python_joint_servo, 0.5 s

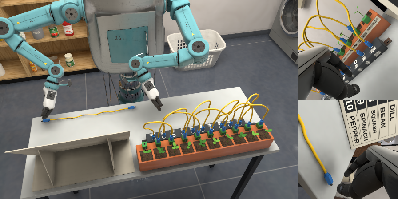R joints 16 86 -63 133 -9 -73 71, 321 -458 54, 3 -57 -82, 100 1 3, 10, tips 15 29 124, 15 65 125, 6 43 74. L joints 75 14 -104 113 24 -115 106, 427 80 98, 14 31 -94, -96 -20 -21, 11, tips 15 -28 125, 15 -65 125, 6 -44 74. Torso joints 332. Base. Camera 1203 -108 987, -68 13 -72, 20 98 -1
right.servo_j([0.279, 1.503, -1.107, 2.313, -0.150, -1.275, 1.244])
right.gripper.move(0.010)
right.move_thumb(0.015, 0.029, 0.124)
right.move_index(0.015, 0.065, 0.125)
right.move_middle(0.006, 0.043, 0.074)
left.servo_j([1.313, 0.237, -1.816, 1.969, 0.416, -2.010, 1.845])
left.gripper.move(0.011)
left.move_thumb(0.015, -0.028, 0.125)
left.move_index(0.015, -0.065, 0.125)
left.move_middle(0.006, -0.044, 0.074)
torso.move(0.332)
base.move(0.000, 0.000, 0.000)

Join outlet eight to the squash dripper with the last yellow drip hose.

right.servo_j([0.278, 1.502, -1.108, 2.311, -0.152, -1.274, 1.246])
right.gripper.move(0.011)
right.move_thumb(0.015, 0.028, 0.125)
left.servo_j([1.457, -0.077, -2.014, 1.855, 0.789, -2.015, 1.868])
left.move_index(0.016, -0.066, 0.125)
left.move_middle(0.006, -0.043, 0.074)
